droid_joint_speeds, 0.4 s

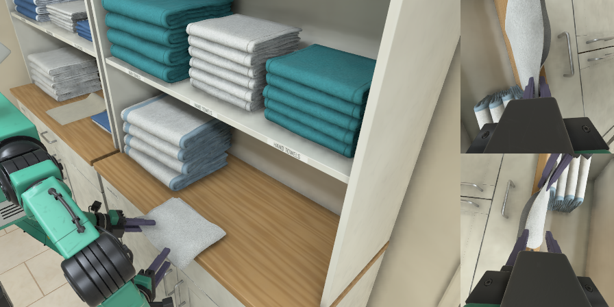R joints 0 85 -78 95 -118 -64 86, 301 -260 22, 86 48 -18, 16 9 98, 36. L joints -9 7 -71 90 -70 -57 -6, 347 -110 12, 87 -21 -45, -44 12 -89, 10. Torso joints 789. Camera -37 -865 810, 58 60 -55, 72 -69 0

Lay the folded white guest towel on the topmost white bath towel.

[-0.03, -0.09, -0.01, 0.14, -0.03, -0.01, -0.21, 0.55, 0.00, 0.00, 0.00, 0.00, 0.00, 0.00, 0.00, 1.00, 0.000]
